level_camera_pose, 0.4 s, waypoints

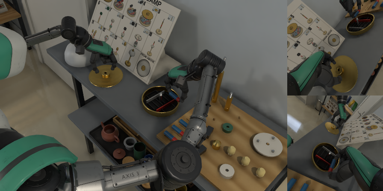R 116 722 732, 0 100 0, -65 0 76, 29, tips 15 15 125, 15 75 125, 6 44 65, -10 41 58, -21 40 53. L -144 745 892, 0 100 0, -95 0 -31, 29, tips 15 -17 124, 15 -77 125, 6 -44 75, -10 -40 66, -21 -39 59. Base. Camera 770, 1 71 71, 100 -1 0
R529680433500600500435500576029t500500500i500500500m500500500r500500500l500500500 L464686473500600500405500469029t500500500i500500500m500500500r500500500l500500500 B500500500

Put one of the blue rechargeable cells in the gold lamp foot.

R523682441500600500437500577014t501512499i501488498m500501497r500500499l500500499 L464686473501600500405500469029r500500499 B500500501
